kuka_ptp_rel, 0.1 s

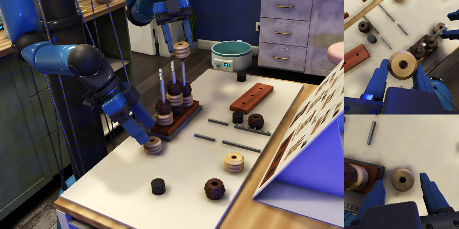R joints 2 -1 104 21 -77 -39, 526 -152 70, 44 33 -84, 61 -79 0, 62. L joints -23 -1 133 1 -99 -13, 458 51 215, 49 -23 -84, -57 -82 -10, 44. Torso joints 780. Base. Camera 1149 -620 559, -64 58 -50, 70 71 -7

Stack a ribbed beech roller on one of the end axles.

L: PTP_REL {A1 0.07, A2 -0.17, A3 -0.11, A4 0.04, A5 0.29, A6 -0.06}
L: GRIP(33.8)
